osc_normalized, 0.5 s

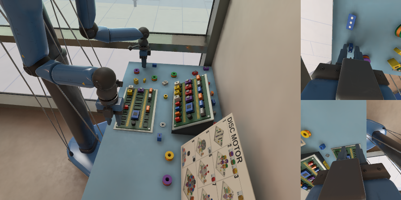R 256 -277 167, 0 0 -100, -100 1 0, 30. L 295 340 28, 0 0 -100, 4 -100 0, 24. Base. Camera 452 -717 761, -8 69 -72, 99 10 0

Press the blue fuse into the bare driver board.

[0.000, 0.000, 0.000, 0.000, 0.000, 0.000, 0.36, 0.000, -0.001, -0.032, 0.000, 0.000, 0.000, 1.00, 0.000, 0.000, 0.000]
